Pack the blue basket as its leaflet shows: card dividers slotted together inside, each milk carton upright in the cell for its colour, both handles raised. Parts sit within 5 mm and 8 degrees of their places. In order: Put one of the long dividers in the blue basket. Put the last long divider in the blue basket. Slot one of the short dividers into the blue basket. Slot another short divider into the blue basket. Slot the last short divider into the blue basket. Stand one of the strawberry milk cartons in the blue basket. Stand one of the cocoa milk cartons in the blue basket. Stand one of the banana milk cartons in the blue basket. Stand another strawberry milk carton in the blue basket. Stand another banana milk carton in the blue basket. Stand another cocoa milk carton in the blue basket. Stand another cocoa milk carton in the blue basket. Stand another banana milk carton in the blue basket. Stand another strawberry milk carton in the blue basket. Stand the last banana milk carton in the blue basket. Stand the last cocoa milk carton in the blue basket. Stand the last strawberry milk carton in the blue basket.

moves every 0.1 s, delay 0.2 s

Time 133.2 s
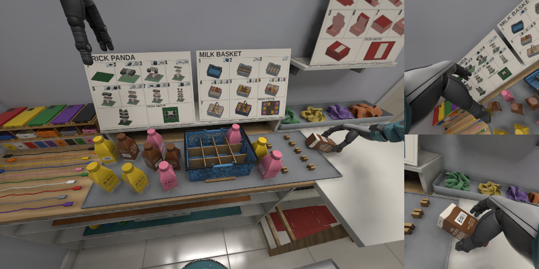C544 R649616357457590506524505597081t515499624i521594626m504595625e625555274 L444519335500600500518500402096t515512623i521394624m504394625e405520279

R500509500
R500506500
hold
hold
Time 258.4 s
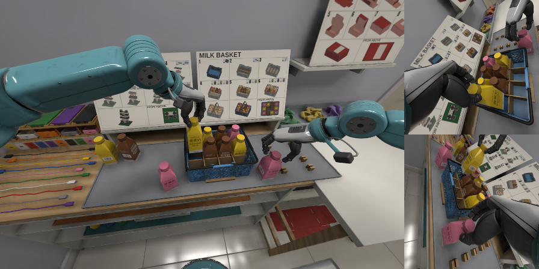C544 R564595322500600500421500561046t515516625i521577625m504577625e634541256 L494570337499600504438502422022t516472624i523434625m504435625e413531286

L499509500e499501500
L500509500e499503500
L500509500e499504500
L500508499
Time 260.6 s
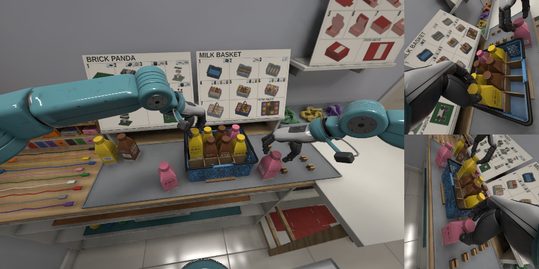C544 R564595322500600500421500561046t515516625i521577625m504577625e634541256 L494582337498600504436502423022t516472624i523434625m504435625e413536286

L500504500
L500508499
L500510499
L500512500
L499513501
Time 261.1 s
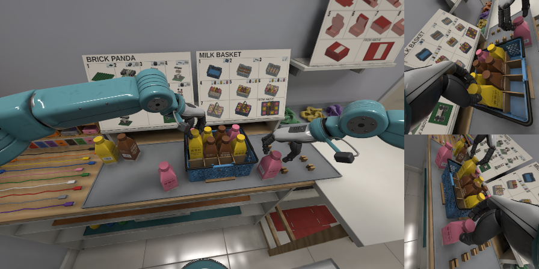C544 R564595322500600500421500561046t515516625i521577625m504577625e634541256 L494584337498600504436502423022t516472624i523434625m504435625e412537287

L500514500
L501514500
L502511500
L501508499
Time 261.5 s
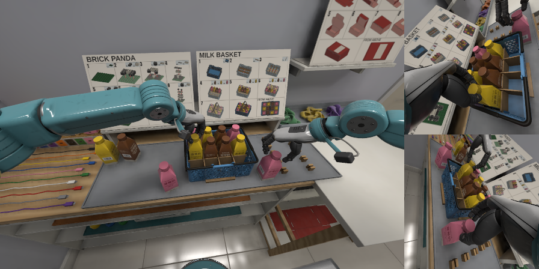C544 R564595322500600500421500561046t515516625i521577625m504577625e634541256 L494589337498600504436502423022t516472624i523434625m504435625e412541287

L500506499
L500504499
Le500497501
hold
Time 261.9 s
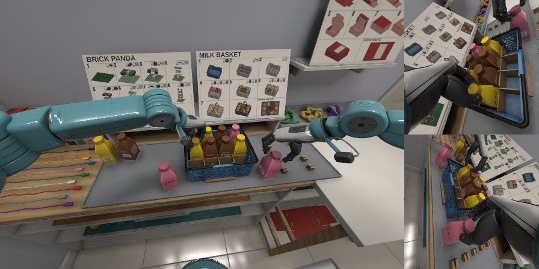C544 R564595322500600500421500561046t515516625i521577625m504577625e634541256 L494594337498600504436502423022t516472624i523434625m504435625e413543287

hold
hold
L500500500t502479493i498514495m501508496
Lt501493498i499505499m500503499
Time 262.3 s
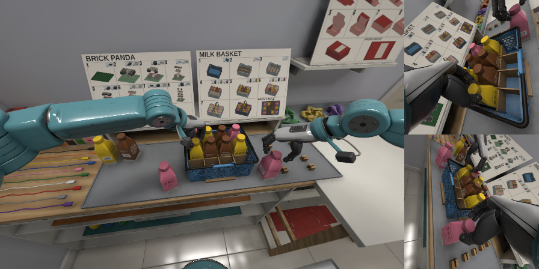C544 R565594321500600500421500561046t515516625i521577625m504577625e634541256 L495593336498600504436502423022t516472624i523434625m504436625e413542287

Lt500501500i500499500m500499500
Lt500501500m500498500
Lt500501500i500498500m500498500
Lt500502500i500498500m500498500
Lt500506500i500494500m500494500
Lt499509500i499491500m500491500
Lt499507500i499494500
hold
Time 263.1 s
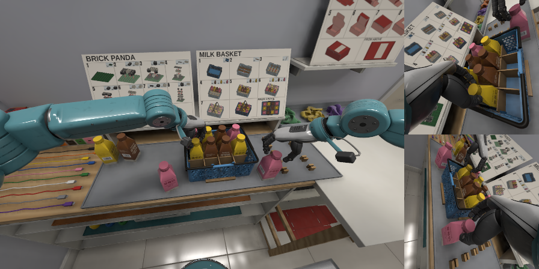C544 R565594321500600500421500561046t515516625i521577625m504577625e634541256 L495593336498600504436502423031t516476624i523430625m504432625e413542287

Lt500501500
hold
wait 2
L500492500t500501500i499499500m500498500
L500482501
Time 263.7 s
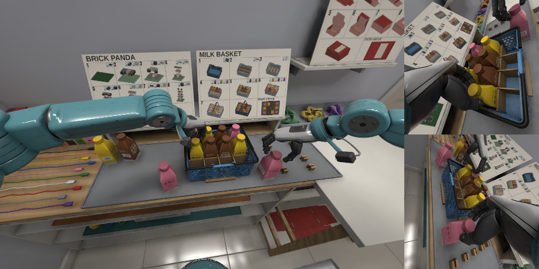C544 R565594321500600500421500561046t515516625i521577625m504577625e634541256 L495593336498600504436502423044t515483624i522424625m504424625e413542287

L498472501
L494468501i500499500
L482474500
L469483500499499500500
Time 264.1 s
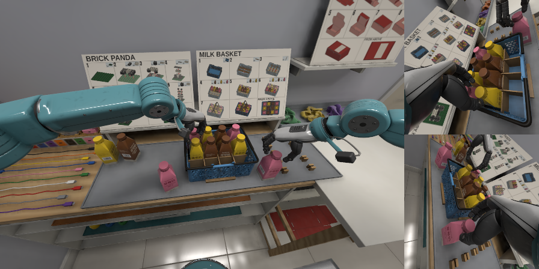C544 R565594321500600500421500561046t515516625i521577625m504577625e634541256 L494585337498600504436502423046t515484624i521423625m504422625e412539287

L457493501e469496483
L451499502499499500500e466500479
L449502502499499499500e466504477
L449503502e468505476
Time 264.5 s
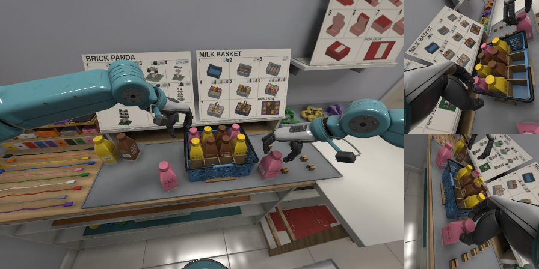C544 R565594321500600500421500561046t515516625i521577625m504577625e634541256 L480579337498600504437502423047t515484624i521422625m504422625e403535282

L449501502499499500500
L451499502
L451499502499499500500
L451501502499498500500
